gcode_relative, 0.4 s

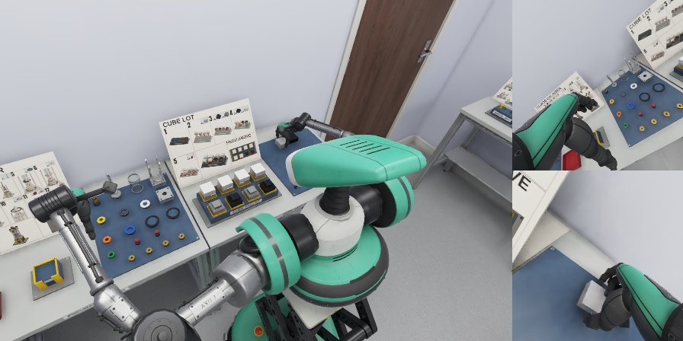R 679 -317 24, 0 0 -100, 100 1 0, 39, tips 15 9 124, 15 84 125, 7 44 74, -10 40 66, -22 39 60. L 369 565 332, -1 0 -100, -100 1 1, 96, tips 15 12 123, 21 -106 124, 4 -106 125, -13 -107 122, -28 -104 102. Base. Camera -225 442 1017, 57 -39 -72, -51 -86 6

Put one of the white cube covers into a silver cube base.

T1 G91 G1 X0.0 Y0.2 Z-1.1 A0.0 B0.0 C0.0 S30.8
T1 M100 (thumb) 0.0 8.7 0.0
T1 M100 (index) 0.0 -8.8 0.0
